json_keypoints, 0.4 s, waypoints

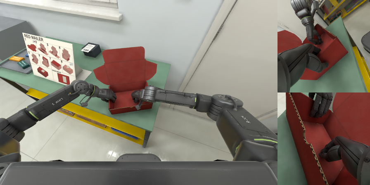R 471 17 774, 0 0 -100, 74 67 0, 0, tips 12 42 102, 18 38 104, 6 41 104, -11 42 102, -23 44 92. L 456 177 803, 10 -6 -99, -14 99 -7, 10, tips 14 -33 103, 18 -55 105, 4 -55 105, -10 -55 101, -23 -53 91. Base. Head 0 54. Camera 124 0 1362, 58 0 -81, 0 -100 0
{"right": {"points": [470.9, 17.1, 893.6, 463.7, 10.6, 773.6, 478.5, 24.1, 773.7], "thumb": [12.0, 41.6, 101.9], "index": [17.8, 38.4, 104.1], "middle": [6.1, 41.3, 103.9], "ring": [-11.0, 42.0, 102.2], "little": [-23.4, 44.3, 91.8]}, "left": {"points": [444.4, 183.7, 922.0, 454.1, 191.5, 801.7, 458.2, 162.1, 803.8], "thumb": [13.7, -32.7, 102.8], "index": [18.4, -55.1, 104.9], "middle": [4.1, -55.1, 104.6], "ring": [-10.5, -54.9, 101.4], "little": [-22.5, -53.2, 91.3]}, "base": [0.0, 0.0, 0.000], "head": [-0.001, 0.949]}

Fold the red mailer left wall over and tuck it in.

{"right": {"points": [471.6, 15.0, 886.4, 463.8, 7.8, 766.5, 478.7, 21.3, 766.4], "thumb": [17.0, 68.3, 84.0], "index": [15.8, 22.2, 95.4], "middle": [4.4, 32.4, 99.3], "ring": [-11.0, 42.7, 102.2], "little": [-23.5, 44.5, 91.8]}, "left": {"points": [445.3, 186.3, 922.2, 455.6, 190.2, 802.3, 458.5, 169.9, 803.7], "thumb": [16.6, -56.0, 90.7], "index": [17.2, -37.9, 98.8], "middle": [3.6, -45.7, 101.4], "ring": [-10.1, -51.8, 100.5], "little": [-22.9, -51.4, 91.0]}, "head": [-0.003, 0.948]}
